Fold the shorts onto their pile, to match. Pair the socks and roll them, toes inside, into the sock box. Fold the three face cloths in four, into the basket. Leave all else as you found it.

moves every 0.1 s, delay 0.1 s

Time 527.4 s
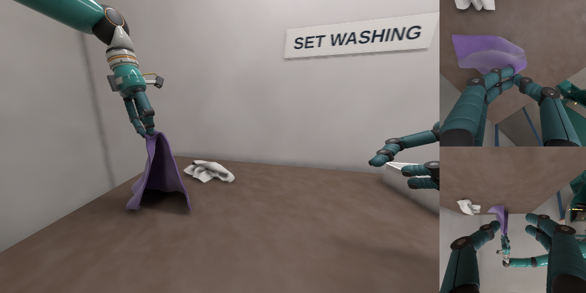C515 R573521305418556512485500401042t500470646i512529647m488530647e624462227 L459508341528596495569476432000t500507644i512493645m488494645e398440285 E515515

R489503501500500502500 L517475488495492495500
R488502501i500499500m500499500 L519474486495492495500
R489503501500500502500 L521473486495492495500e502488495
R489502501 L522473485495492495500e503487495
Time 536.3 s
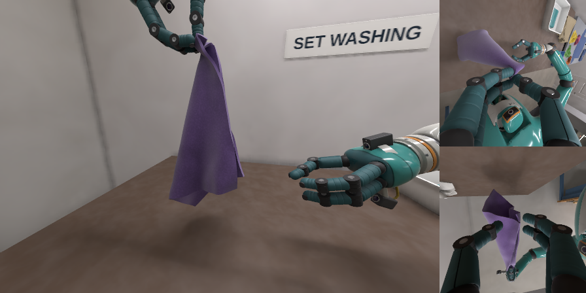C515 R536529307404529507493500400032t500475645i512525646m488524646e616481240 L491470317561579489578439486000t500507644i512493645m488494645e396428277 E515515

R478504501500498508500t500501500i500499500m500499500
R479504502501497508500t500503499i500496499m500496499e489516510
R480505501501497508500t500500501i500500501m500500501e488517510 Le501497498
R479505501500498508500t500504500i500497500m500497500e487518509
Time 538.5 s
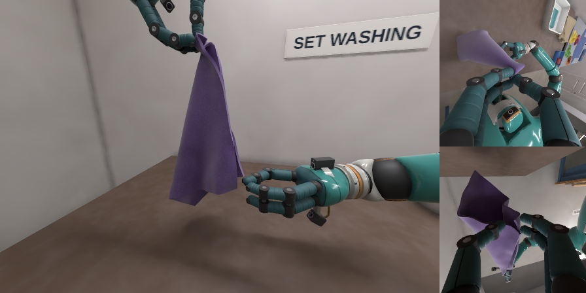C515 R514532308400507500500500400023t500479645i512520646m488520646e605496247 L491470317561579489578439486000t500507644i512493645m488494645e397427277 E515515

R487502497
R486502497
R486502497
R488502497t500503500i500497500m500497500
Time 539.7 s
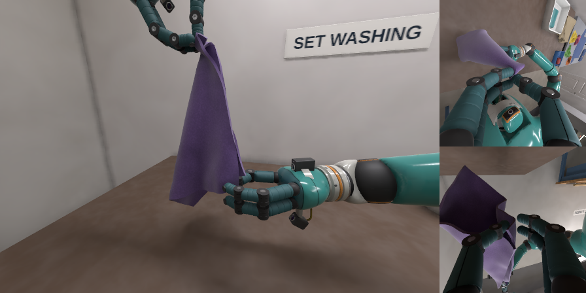C515 R506531305400507500500500400009t500488645i512514646m488514646e603497248 L491470317561579489578439486000t500507644i512493645m488494645e397427277 E515515

R499498499t500505500i500496500m500496500
Ri500495500m500495500
R500500500t500504500i500496500m500496500
Rt500505500i500495500m500495500
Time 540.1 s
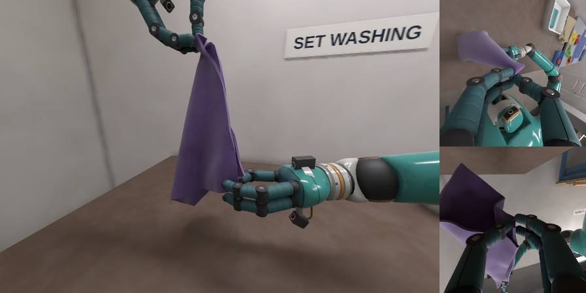C515 R506531305400507500500500400002t500491646i512510647m488510647e603496248 L491470317561579489578439486000t500507644i512493645m488494645e397427277 E515515

Ri500494500m500495500
R500500500m500494499
Rt500501499i500492499m500493499
Ri500491499m500492499
Ri500496498m500492499
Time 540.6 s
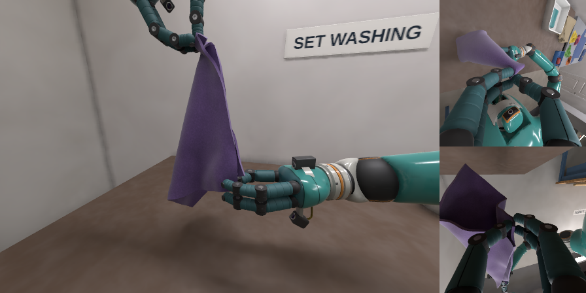C515 R506531305400507500500500400001t500490647i512508649m488508648e603496248 L491470317561579489578439486000t500507644i512493645m488494645e397427277 E515515

Rt500510496i500493496m500494497
Rt500518493i500488494m500490495
Rt500523489i500484492m500487492
hold
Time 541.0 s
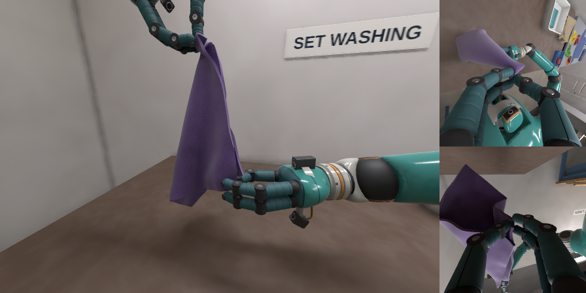C515 R506531305400507500500500400000t500490647i512507648m488506648e603496248 L491470317561579489578439486000t500507644i512493645m488494645e397427277 E515515

Rm500485492
hold
hold
hold
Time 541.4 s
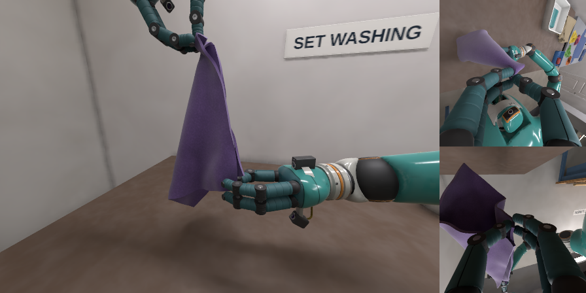C515 R506531305400507500500500400000t500491647i512508648m488507648e603496248 L491470317561579489578439486000t500507644i512493645m488494645e397427277 E515515

hold
hold
hold
hold
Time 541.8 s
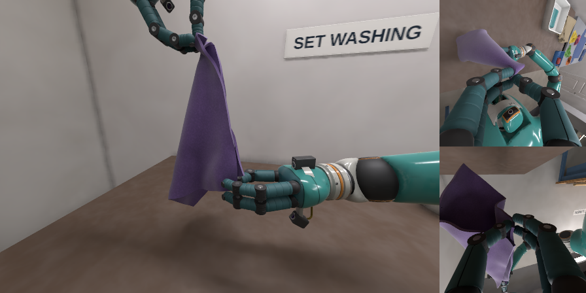C515 R506531305400507500500500400000t500491647i512508648m488507648e603496248 L491470317561579489578439486000t500507644i512493645m488494645e397427277 E515515

hold
hold
hold
hold
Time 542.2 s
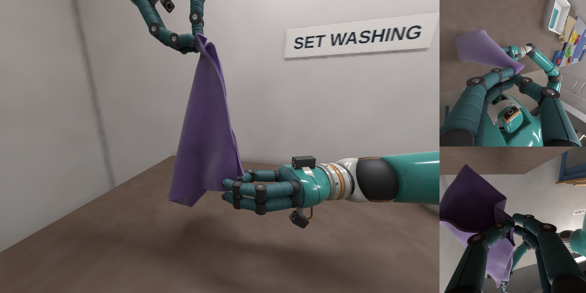C515 R506531305400507500500500400000t500491647i512508648m488507648e603496248 L491470317561579489578439486000t500507644i512493645m488494645e397427277 E515515

hold
hold
hold
hold
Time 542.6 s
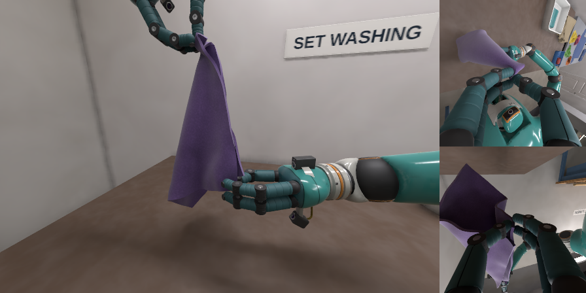C515 R506531305400507500500500400000t500491647i512508648m488507648e603496248 L491470317561579489578439486000t500507644i512493645m488494645e397427277 E515515

hold
hold
hold
hold
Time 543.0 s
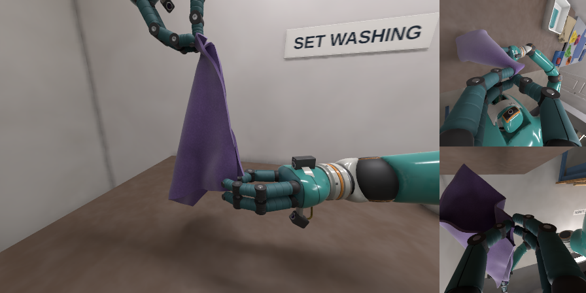C515 R506531305400507500500500400000t500491647i512508648m488507648e603496248 L491470317561579489578439486000t500507644i512493645m488494645e397427277 E515515

hold
hold
Rt500523488i500481491m500483492
Rt500527485i500478489m500480490
R499499500
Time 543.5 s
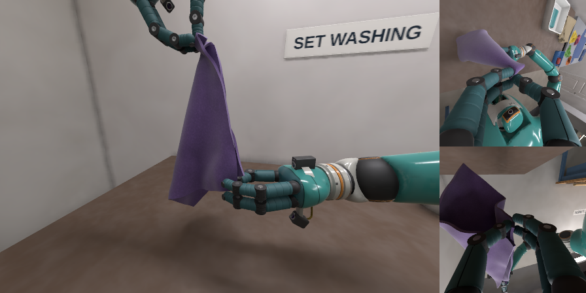C515 R506531305400507500500500400000t500491647i512508648m488507648e603496248 L491470317561579489578439486000t500507644i512493645m488494645e397427277 E515515

Rt500527484m500480489
hold
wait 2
R505498501499501496500 L499500501495495500500
R510495501499502491500 L498500503491491501500
